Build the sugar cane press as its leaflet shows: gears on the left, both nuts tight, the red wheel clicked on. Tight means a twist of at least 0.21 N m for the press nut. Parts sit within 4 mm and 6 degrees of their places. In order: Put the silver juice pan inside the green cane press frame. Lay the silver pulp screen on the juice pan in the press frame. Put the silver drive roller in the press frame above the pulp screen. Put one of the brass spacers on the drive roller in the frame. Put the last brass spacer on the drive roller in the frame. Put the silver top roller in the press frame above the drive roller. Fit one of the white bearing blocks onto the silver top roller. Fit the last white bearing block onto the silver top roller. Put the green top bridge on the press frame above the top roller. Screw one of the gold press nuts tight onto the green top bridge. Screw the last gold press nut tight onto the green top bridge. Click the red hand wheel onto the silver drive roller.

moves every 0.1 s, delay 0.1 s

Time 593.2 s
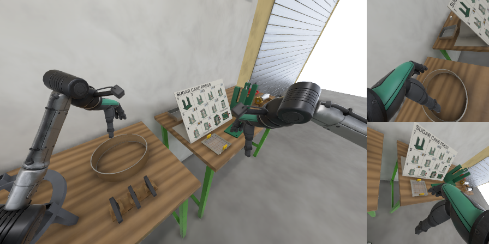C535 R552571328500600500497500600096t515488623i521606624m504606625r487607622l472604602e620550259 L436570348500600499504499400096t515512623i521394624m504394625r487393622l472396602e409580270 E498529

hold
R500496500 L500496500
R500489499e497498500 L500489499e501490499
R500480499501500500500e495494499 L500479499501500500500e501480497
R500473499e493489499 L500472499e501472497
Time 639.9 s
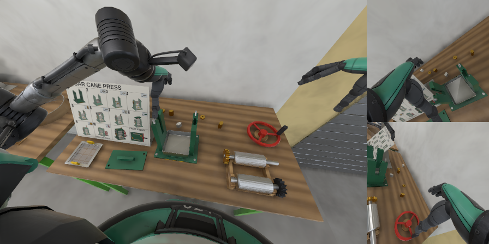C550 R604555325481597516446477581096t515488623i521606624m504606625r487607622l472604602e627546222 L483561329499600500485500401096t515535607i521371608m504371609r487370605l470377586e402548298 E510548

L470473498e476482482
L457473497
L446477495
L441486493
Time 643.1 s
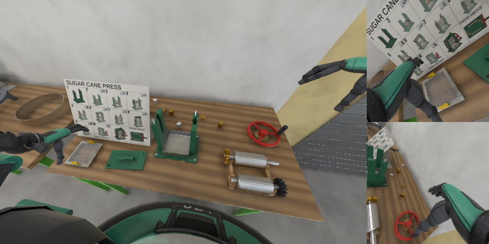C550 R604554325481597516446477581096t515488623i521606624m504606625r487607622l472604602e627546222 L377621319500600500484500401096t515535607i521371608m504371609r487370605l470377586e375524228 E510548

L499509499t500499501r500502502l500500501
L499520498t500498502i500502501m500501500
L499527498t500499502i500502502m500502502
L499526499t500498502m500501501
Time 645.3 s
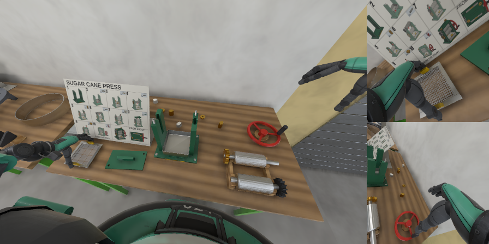C550 R604554325481597516446477581096t515488623i521606624m504606625r487607622l472604602e627546222 L377634319500600500484500401096t515524616i521384619m504387622r487385617l472387596e373528235 E510548

Lt500495503m501500500r500505503l500504503
Lt500498501i500501500m500501500r500505503l500505503
Lt500493502i500505502m500503500
Lt500486504i500509503m500506501
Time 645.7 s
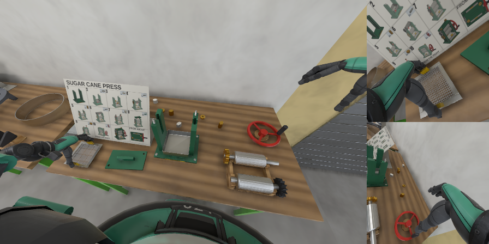C550 R604554325481597516446477581096t515488623i521606624m504606625r487607622l472604602e627546222 L377634319500600500484500401096t515521618i521385618m504388622r488390620l472393601e373528235 E510548

Lt500481505i500510504m500508502
Lm500509502
Lt500483504i500510504m500511502r500502501l500501501
L500498500i500512504m500512502
L500494500t499485503
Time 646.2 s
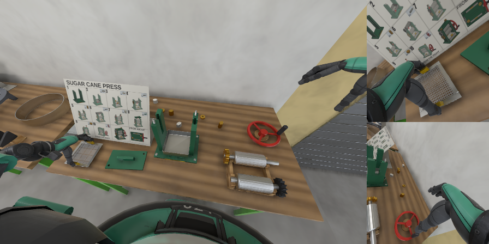C550 R604554325481597516446477581096t515488623i521606624m504606625r487607622l472604602e627546222 L377634319500600499484499401096t516516620i521386619m504387622r488392621l472394601e373528235 E510548

L501485501t498486503m500513503
L503475502
L509465504e503489484
L517455508e504487484
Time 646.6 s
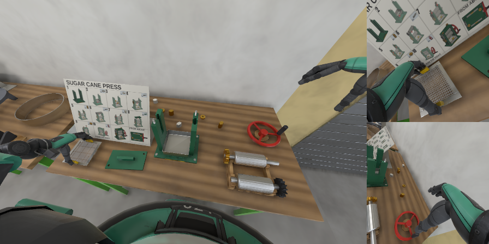C550 R604554325481597516446477581096t515488623i521606624m504606625r487607622l472604602e627545222 L377629319500600500484500401096t516517620i521386619m504387623r488393622l472395602e374526232 E510548

L523449513
L527449514500501500500
L528448516
L528449516
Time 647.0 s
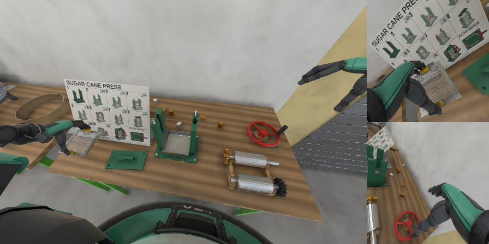C550 R604554325481597516446477581096t515488623i521606624m504606625r487607622l472604602e627546222 L385610323499600500484500401096t516516621i521386619m504387623r488393622l472395602e375521227 E510548

L528449515t497487502e500500498
L528449515e499503503
L529449515e498503508
L530451515t497488502i500513505m501514502e497504515
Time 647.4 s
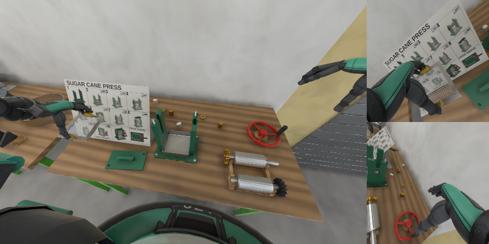C550 R604554325481597516446477581096t515488623i521606624m504606625r487607622l472604602e627546222 L397589330499600500484500401096t516516621i521386619m504386623r488393622l472395602e376520226 E510548

L535455515
L541463514
L544475510
L541486507
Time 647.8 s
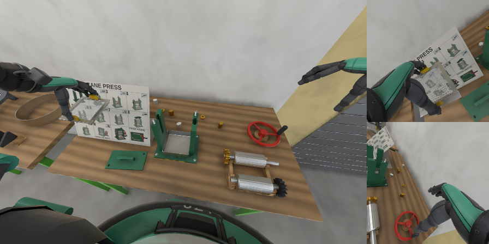C550 R604554325481597516446477581096t515488623i521606624m504606625r487607622l472604602e627546222 L411571335500600500484500401096t515516621i522386619m504386623r488393622l472395602e374522233 E510548

L536494504
L531498503
L535499501
L546499500t498489502i499514505m500515503
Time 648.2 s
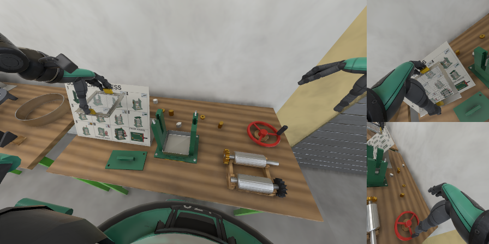C550 R604555325481597516446477581096t515488623i521606624m504606625r487607622l472604602e627546222 L426568338500600500484500401096t515516621i522386619m504386623r488393622l472395602e373523243 E510548

L556499498
L559500496
L559500493
L559499491500501500500
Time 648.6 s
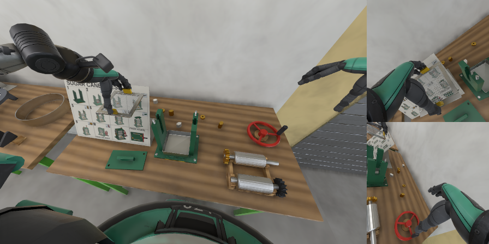C550 R604554325481597516446477581096t515488623i521606624m504606625r487607622l472604602e627546222 L447568337500600500484500401096t515516621i521386620m504387623r488393622l472395602e375528260 E510548

L559499490e529517560
L559499490e534513559
L558500490
L556500491t498490502
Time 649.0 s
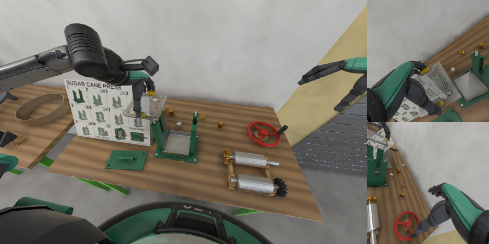C550 R604554325482597516446477581096t515488623i521606624m504606625r487607622l472604602e627546222 L471568333500600500484500401096t515516621i521386620m504387623r488393622l472395602e386535284 E510548

L548504492
L536511494
L522520495500500500500
L510526497
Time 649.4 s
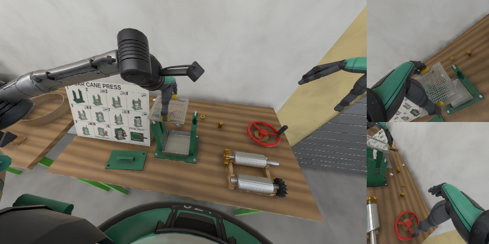C550 R604554325481597516446477581096t515488623i521606624m504606625r487607622l472604602e626545222 L490570330500600500484500401096t515517620i521386620m504387623r488393622l472395602e402539300 E510548

L503522498
L500512499
L500503500
hold
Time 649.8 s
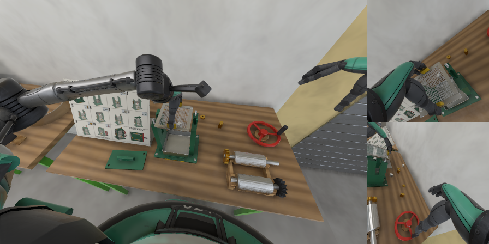C550 R604554325481597516446477581096t515488623i521606624m504606625r487607622l472604602e627545222 L493578329500600500484500401096t515517620i521387620m504387623r488393622l472395602e404543301 E510548

hold
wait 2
L500500500
L500501500500499498500
L500503500
